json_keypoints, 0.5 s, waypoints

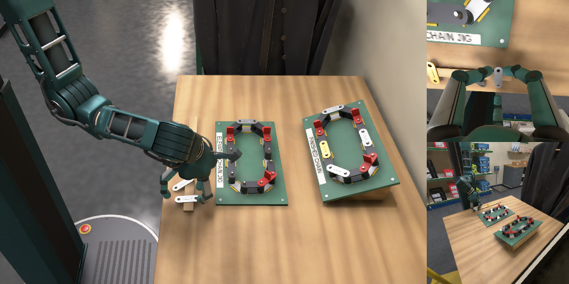R 387 -127 36, 0 0 -100, -48 -88 0, 54, tips 0 -20 152, 17 10 152, -58 33 153. Base. Camera 398 -681 752, 4 71 -70, 100 -5 1
{"arm": {"points": [386.8, -127.4, 156.2, 405.0, -94.6, 36.3, 369.6, -160.0, 36.1], "thumb": [0.0, -19.9, 152.5], "index": [16.9, 9.7, 152.2], "middle": [-58.0, 33.5, 152.6]}, "base": [0.0, 0.0, 0.000]}

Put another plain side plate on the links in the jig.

{"arm": {"points": [388.5, -127.5, 139.0, 406.7, -94.6, 19.1, 371.2, -160.3, 18.9], "thumb": [0.0, -20.0, 152.4], "index": [16.8, 9.5, 153.0], "middle": [-58.4, 33.6, 152.5]}, "base": [0.1, 0.0, 0.000]}
